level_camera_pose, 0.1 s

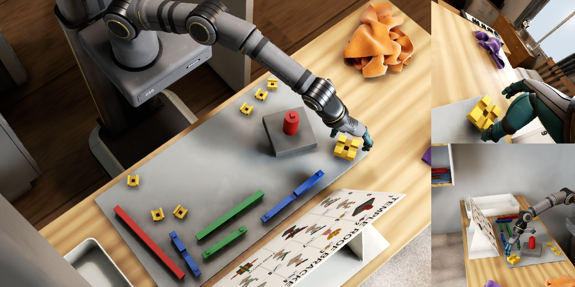R 306 1349 682, -1 100 0, 93 1 -37, 74, tips 13 -4 104, 18 82 105, 3 83 105. Camera 2268, -3 89 45, 100 3 0
R577837420499600500593501463074t500500500i500500500m500500500

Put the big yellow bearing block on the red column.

R578842420500600500593500464074
